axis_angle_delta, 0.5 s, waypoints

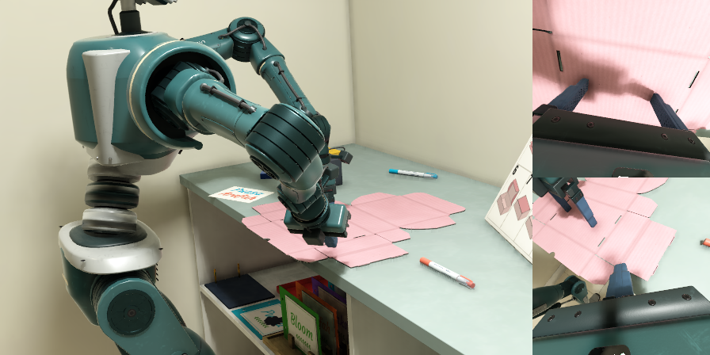R 319 -201 849, 53 49 -69, 67 -74 -2, 0. L 404 10 815, 1 0 -100, -10 -100 0, 110. Base. Camera -323 -1408 1338, 38 89 -25, 91 -41 -8

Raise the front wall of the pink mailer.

right position: -3.9 -0.4 -1.2; rotation: 0.61 -0.77 0.16 9.4; gripper: 0.0
left position: -0.2 0.1 -0.6; rotation: -0.33 0.90 -0.29 0.5; gripper: 11.0
base: 0.0 0.0 0.0
